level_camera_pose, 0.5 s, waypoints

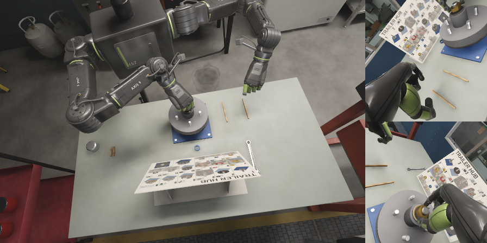R -64 718 387, 2 100 2, 70 0 -72, 15, tips 16 26 124, 15 68 126, 6 44 65, -10 40 58, -21 40 53. L 209 746 476, 1 100 0, 39 0 92, 27, tips 16 -18 107, 16 -76 108, 7 -43 74, -10 -40 66, -21 -39 60. Base. Camera 1761, -10 91 40, 99 11 0
R484680347502600502570500428015t500500500i500500500m500500500r500500500l500500500 L552686369501600500539500592027t500500500i500500500m500500500r500500500l500500500 B500500500

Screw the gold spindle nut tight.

R484679347501600501560500420026t499492500i500508500m500500503r501500504l500499503 L552686369501600500539500592028m500500499
